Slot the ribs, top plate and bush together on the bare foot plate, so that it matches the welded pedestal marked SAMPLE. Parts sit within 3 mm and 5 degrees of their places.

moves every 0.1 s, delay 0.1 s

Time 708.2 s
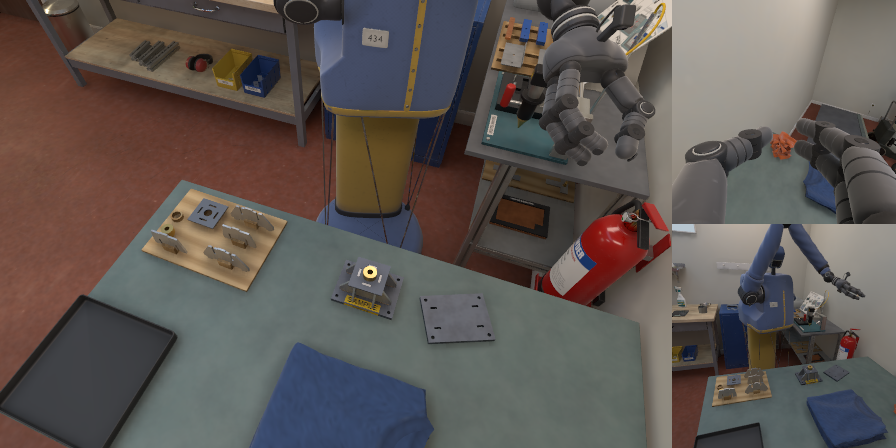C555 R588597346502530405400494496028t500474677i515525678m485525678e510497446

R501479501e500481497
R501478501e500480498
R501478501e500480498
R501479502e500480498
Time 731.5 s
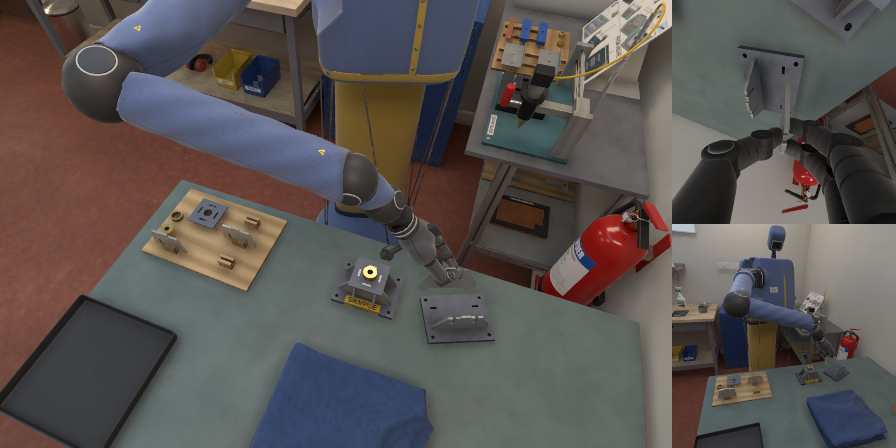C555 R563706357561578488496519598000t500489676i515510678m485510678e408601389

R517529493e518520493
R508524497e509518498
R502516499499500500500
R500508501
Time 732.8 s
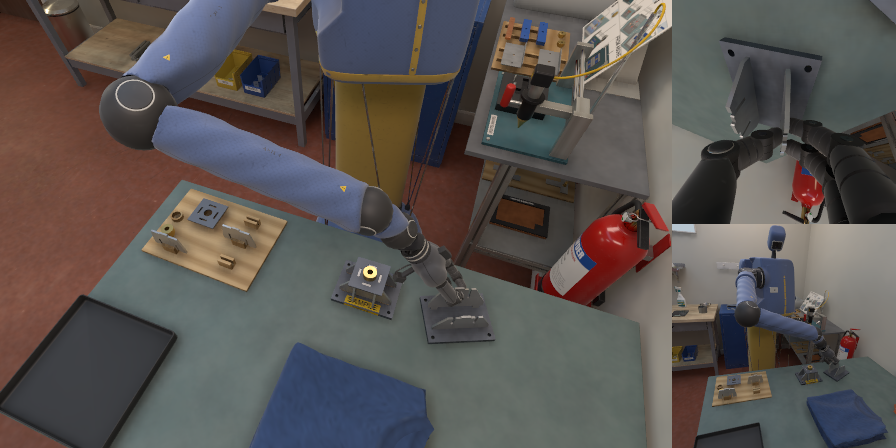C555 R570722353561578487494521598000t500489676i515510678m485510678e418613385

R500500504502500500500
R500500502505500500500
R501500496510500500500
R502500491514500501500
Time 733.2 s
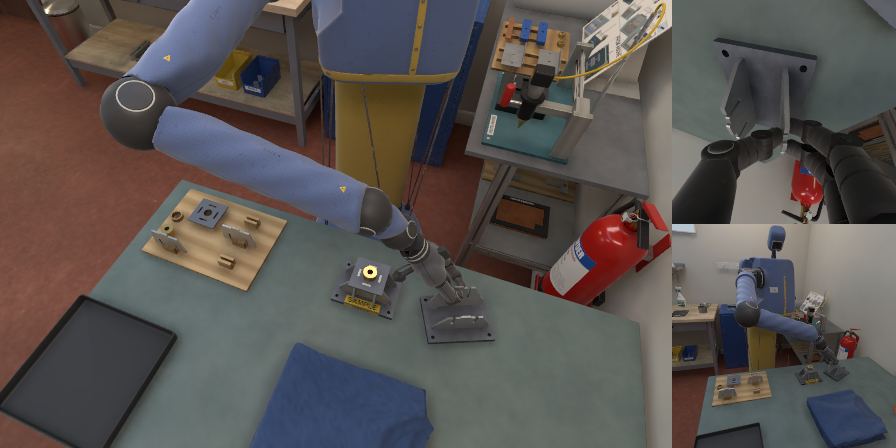C555 R570722354562578489494518598000t500489676i515509678m485510678e418613385

R501501489515500501500
R501502489513500501500
R501501494508500500500
hold
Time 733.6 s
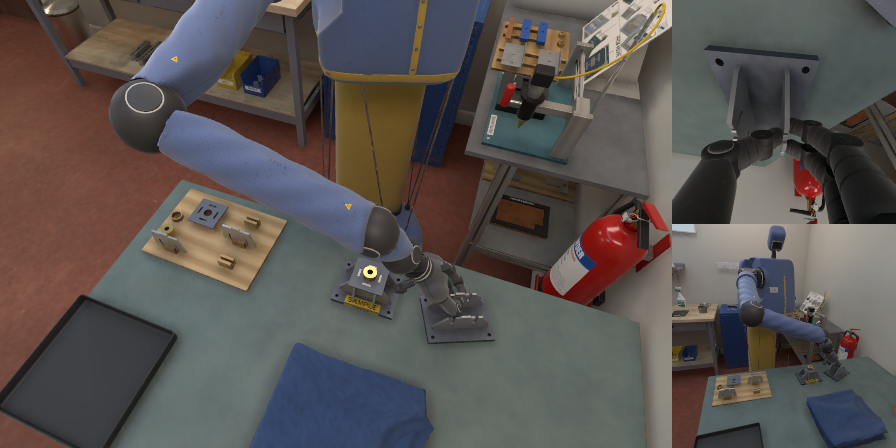C555 R570723350561579506494498600000t500489676i515510678m485510678e423613383

hold
R501498501
hold
hold
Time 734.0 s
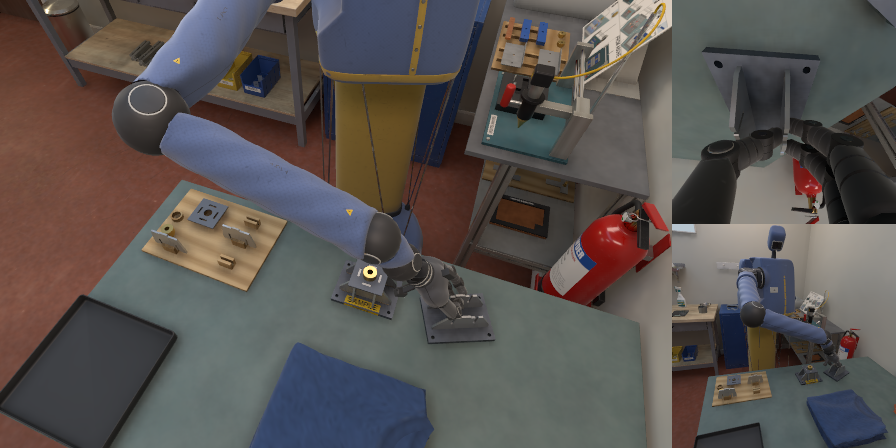C555 R570723350561579508494495600000t500489676i515510678m485510678e423613382

R501499500
R501500500e503498498
Re503498498
hold
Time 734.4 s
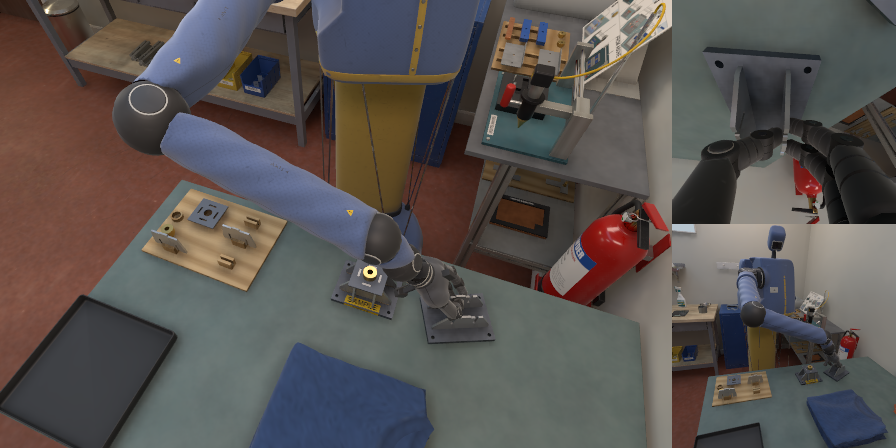C555 R570723350561579508494495600000t500489676i515510678m485510678e424613382

hold
R501499501t500513494i500489495m500489495
R501498501t500499500i500499500m500499500
Rt500499500i500501500m500501500
Rt500498500i500503500m500503500
Rt500497500i500504500m500504500
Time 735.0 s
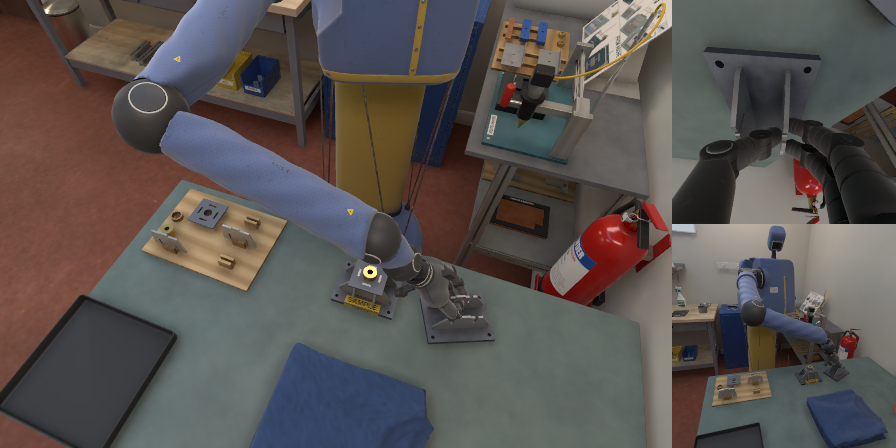C555 R570723350561579508494495600002t500486676i515511678m485511678e424612382

Rt500492500i500508500m500509500
Rt500492500i500508500
Rm500506500
hold
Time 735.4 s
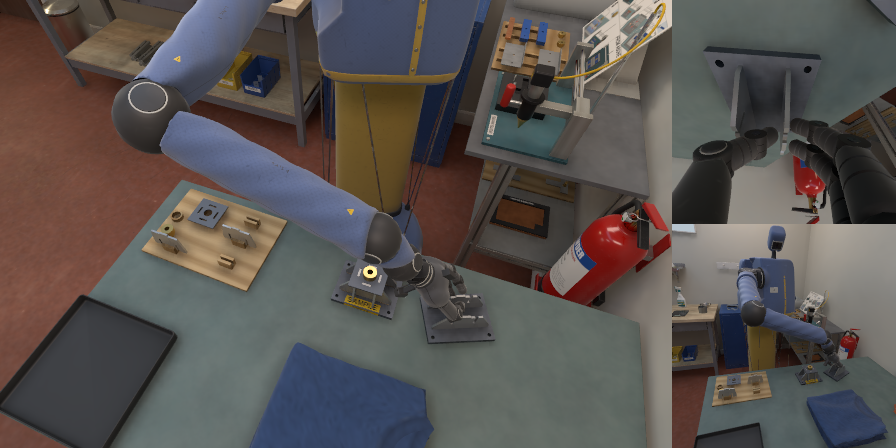C555 R570723350561579508494495600016t500480676i515518678m485519678e424612382

R501498501
Ri500501500
hold
hold
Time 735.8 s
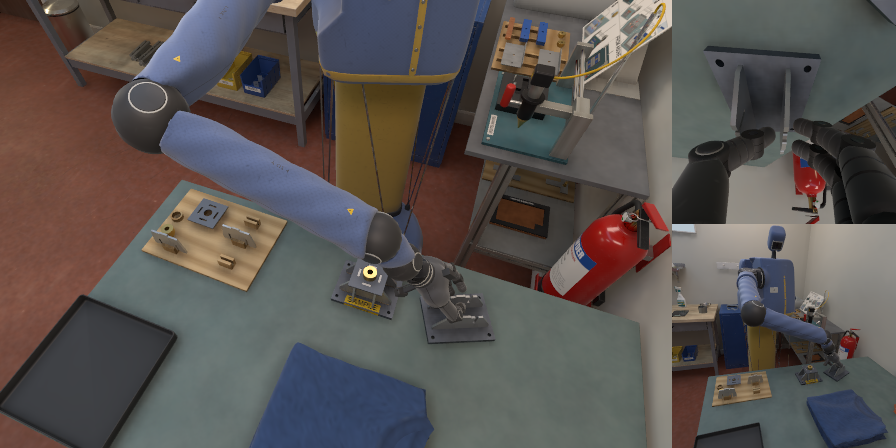C555 R570723350561579508494495600021t500478676i515521678m485521678e424612382

R501488501t500496500i500503500m500503500
R498477502500500501500
R486472506500501502500
R473475512501501503500t500499500
R462480515502502505500
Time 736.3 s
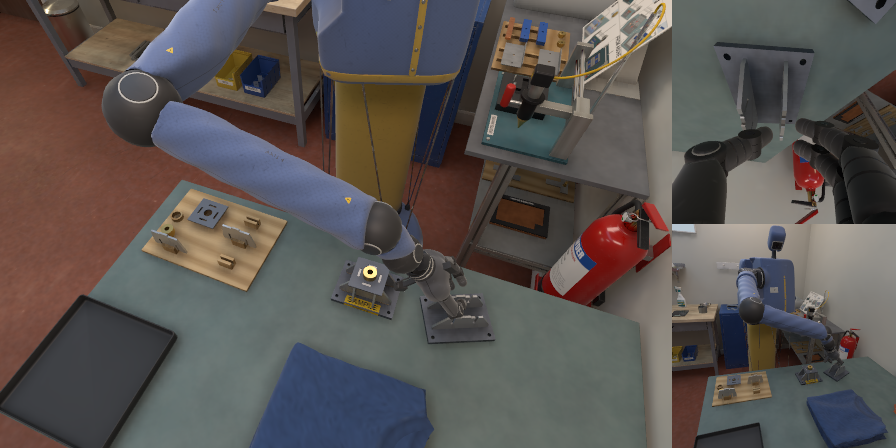C555 R567716351560579507495495600027t500474676i515524678m485524678e420607383

R456485517503503507500e470477514
R453489518503504508500e473477513
R453492518503504508500e472481515
R453494518503504508500e472484517
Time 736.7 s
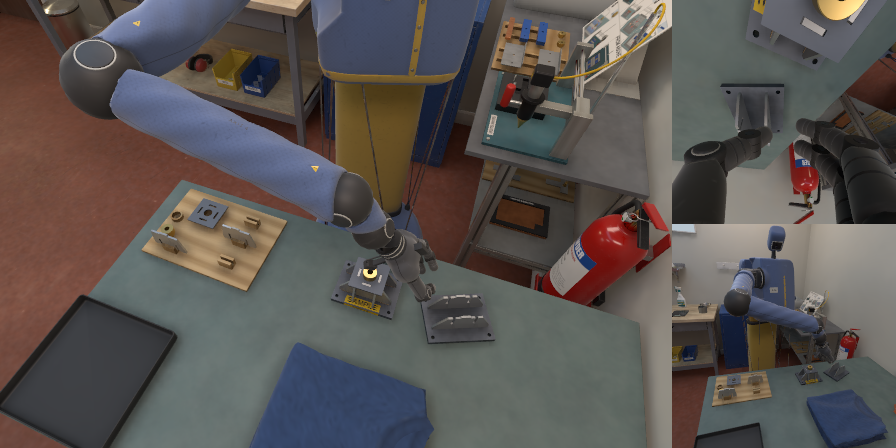C555 R548709357554584507500492600028t500474676i515524678m485524678e407598389

R452494519503503508500e472485518
R452494518503503508500e473484518
R452497519503504509500e474486518
R452496518502504508500e475485521
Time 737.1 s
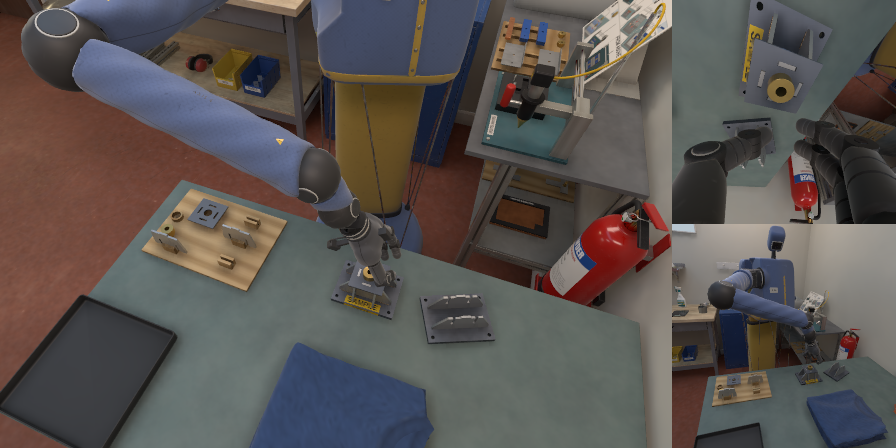C555 R527707365545589507507489599028t500474676i515524678m485524678e394591398

R452497518502504508500
R452497518503504509500
R452496518503504509500
R452498519502504508500e477490524
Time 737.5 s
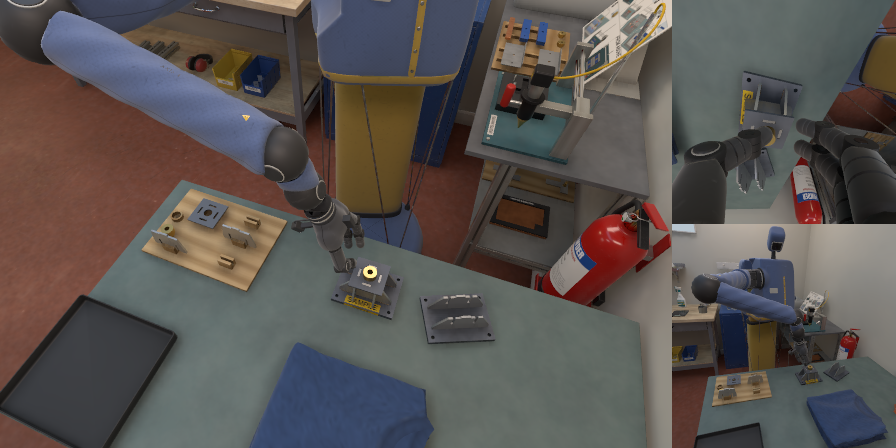C555 R505706373535593506515488598028t500474676i515524678m485524678e383585407

R452499519502504508500e478490524
R452499518501504508500e479492525
R452500518501504508500e478495527
R452499518501504508500e480496527
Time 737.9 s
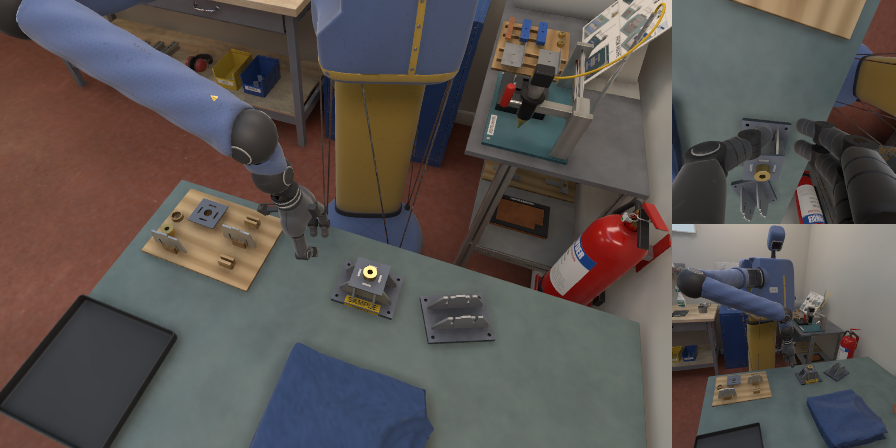C555 R484705380525597506523488597028t500474676i515524678m485524678e372581419

R452499518502505508500e481497527
R452501519501505509500e480497528
R452501518501504509500e481499528
R452501519501504508500e482500530
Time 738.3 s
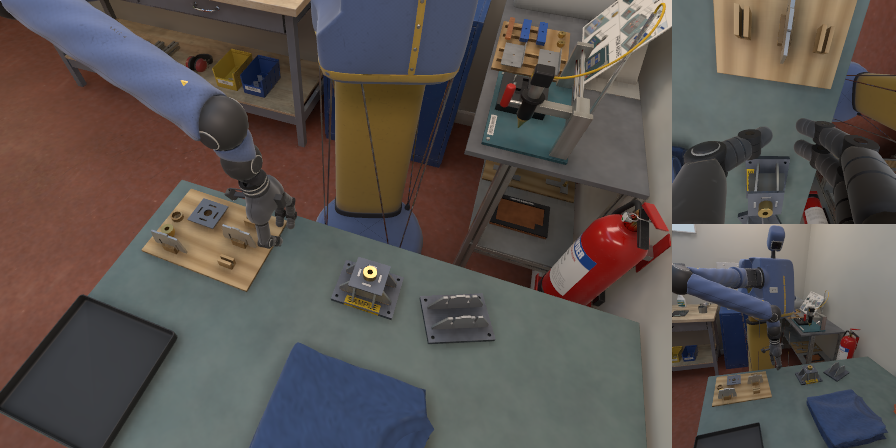C555 R462706388515599506531490595028t500474676i515524678m485524678e363579432

R453503518501504508500e482501530
R456504516500504507500e483502530
R461505515500503506500e485504528
R472507511e489504521
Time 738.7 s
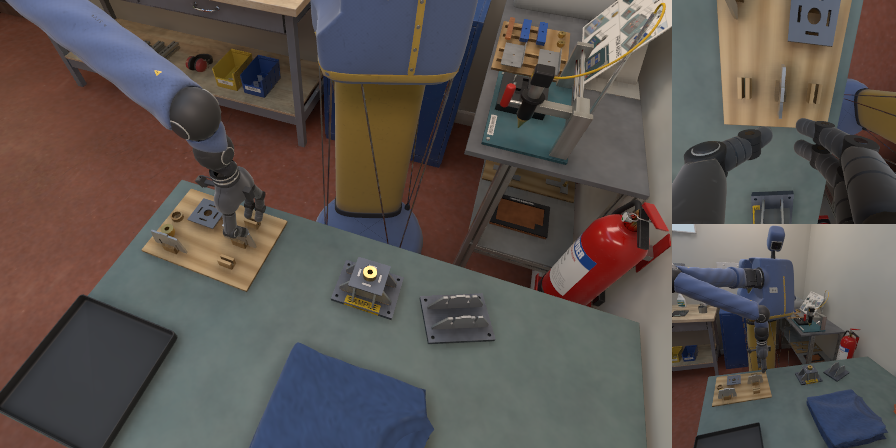C555 R441707395506600506537492593028t500474676i515524678m485524678e355579446

R483509507e494507513
R493506503
hold
hold
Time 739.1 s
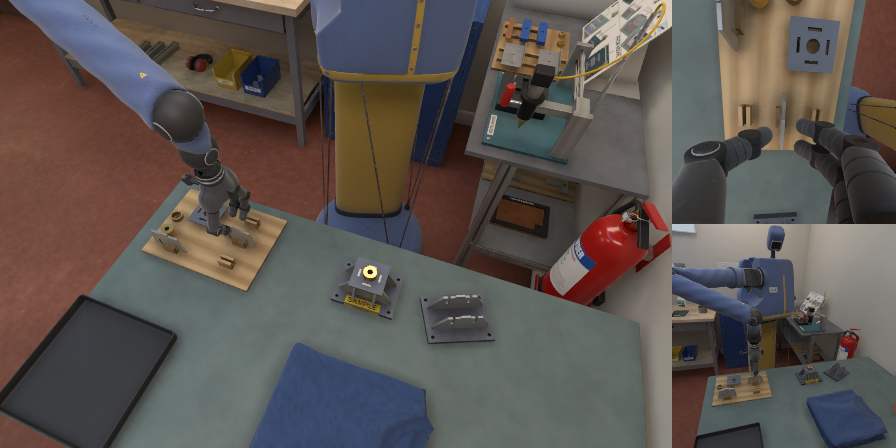C555 R432711398503600506538493592028t500474676i515524678m485524678e351581452

hold
hold
R501504501t500504500i500496500m500495500
R502510501501501500500t500505500i500495500m500494500
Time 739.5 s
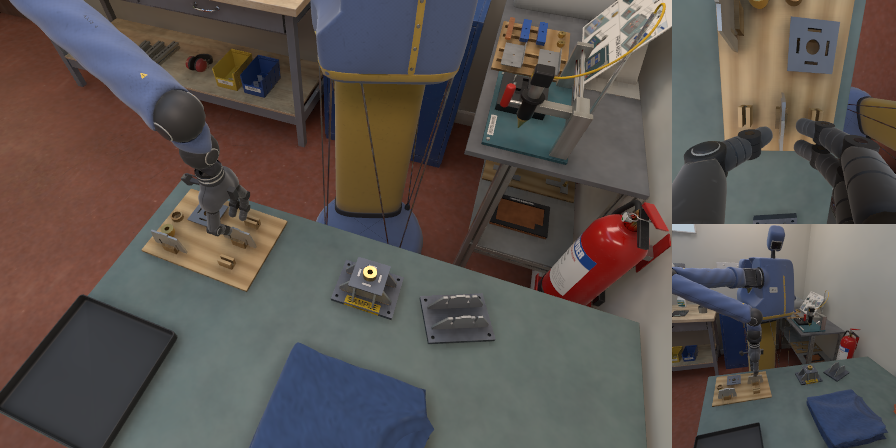C555 R432711398503600506538493592028t500474676i515524678m485524678e351581452

R502514501i500495500
R502514500500500500500t500505500i500495500m500494500
R501511501t500505500i500495500m500494500
R501506501t500505500i500495500m500494500
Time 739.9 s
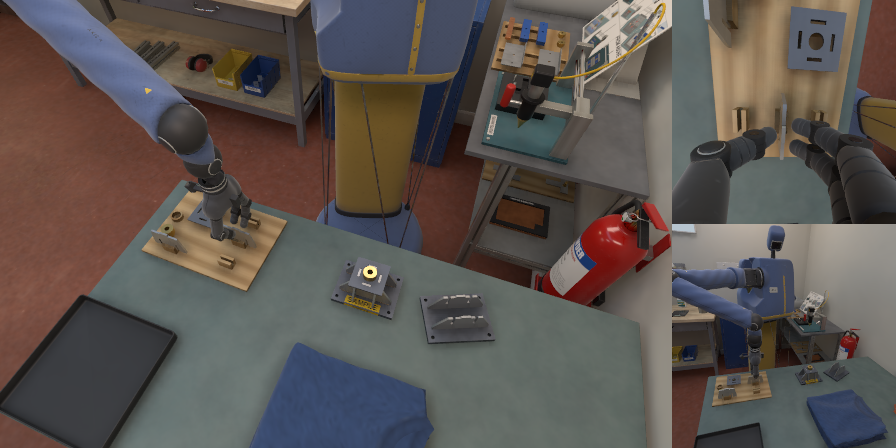C555 R433717398503600507539492592015t500480676i515518678m485517678e352584449

R501502501t500505500i500495500m500494500
Rt500505500i500495500m500494500
Rt500505500i500495500m500494500
Rt500499500i500495500m500499499
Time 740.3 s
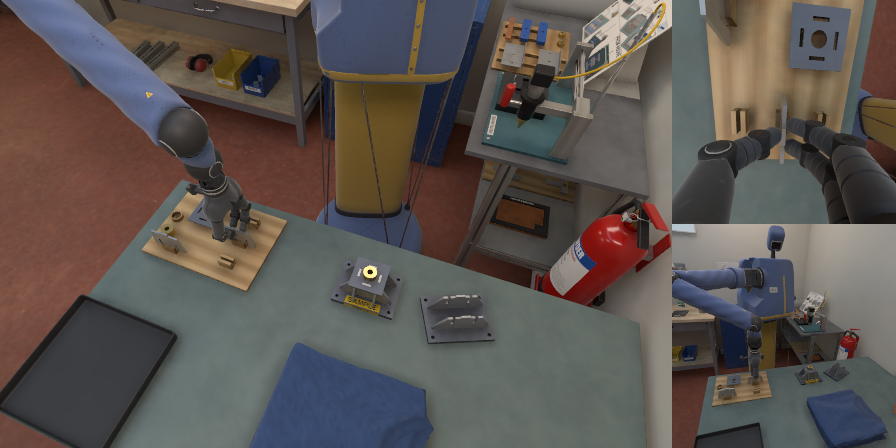C555 R433719398503600507539492592003t500486677i515512678m485511679e352585449

Rt500504498i500496498m500495497
Rt500515493i500490495m500487494
Rt500525487i500484491m500481491
Rt500527486i500481491m500479490
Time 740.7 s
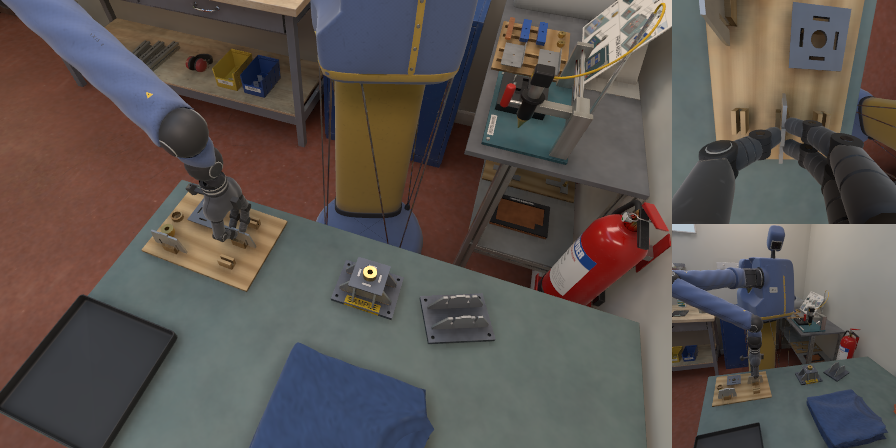C555 R433719398503600507539492592000t500487676i515510678m485509678e352585449

Rt500526486i500481491
hold
Rm500479490
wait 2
R501497501
hold
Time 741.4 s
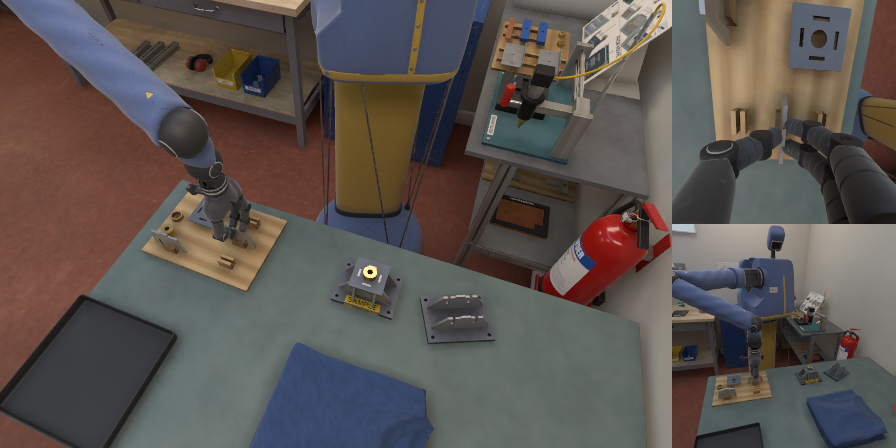C555 R433719398503600507539492592000t500488676i515509677m485509678e352585449

hold
hold
R502489501
R503480501
R509471498500497500500e501487500
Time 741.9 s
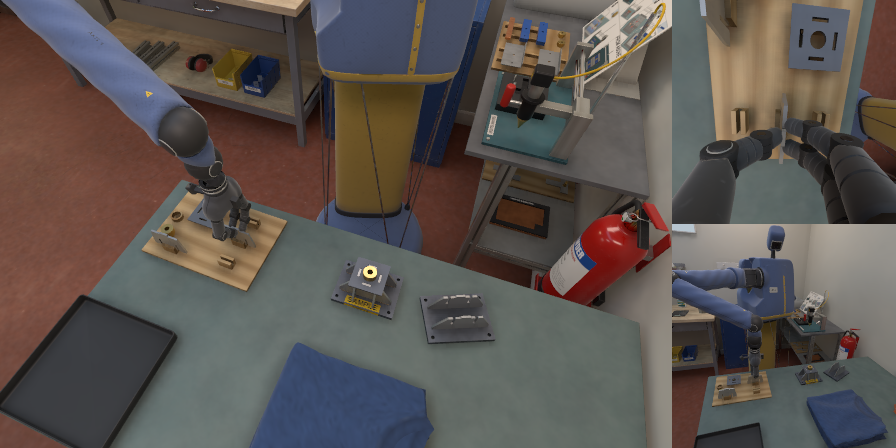C555 R433717398503600507539492592000t500488676i515509677m485509678e352584450

R517467493499492500500e506484491
R527470489499487500500e511485480
R534477487500484500500e516485470
R538483486500482500500e520487465
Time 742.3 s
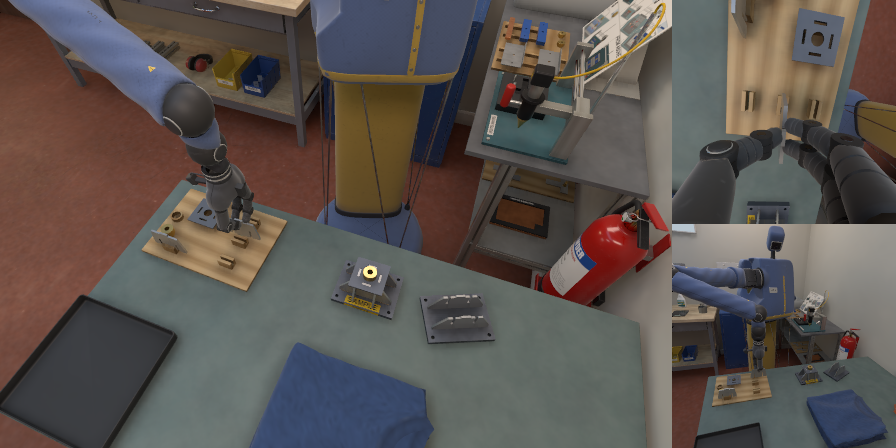C555 R439705396503600506529494596000t500488676i515509677m485509678e355578445

R539486485499482500500e524490464
R539487486499482500500e525491465
R539488486499482499500e526491467
R539490485499483499500e528492467
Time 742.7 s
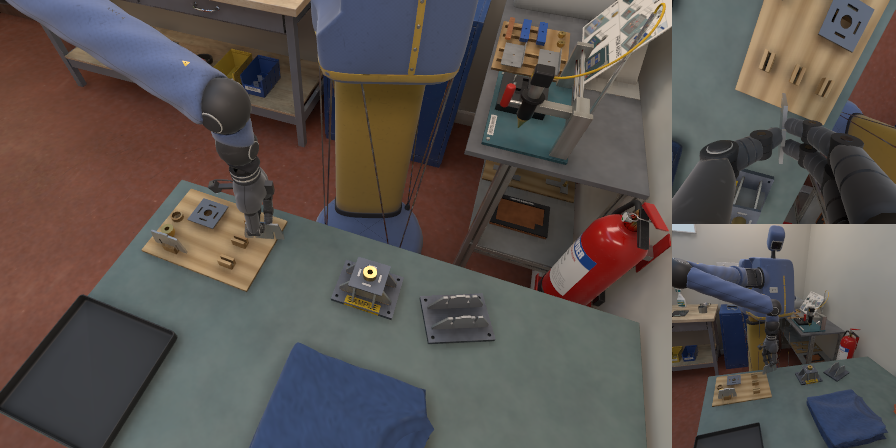C555 R455700389501600505502495600000t500488676i515509677m485509678e366573428

R540491485499483499500e529493468
R541492485499482500500e530494468
R540493484499482500500e532495469
R541493485499482499500e531495472
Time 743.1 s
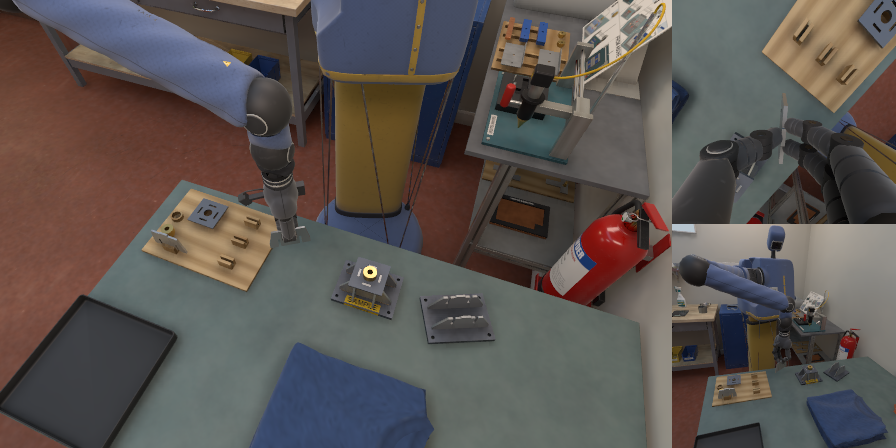C555 R472696382500600505475496597000t500488676i515509677m485509678e380568412

R541494485499482499500e532495473
R540494485499482500500e535496473
R540495485499483500500e537498474
R541495484499483500500e536497476
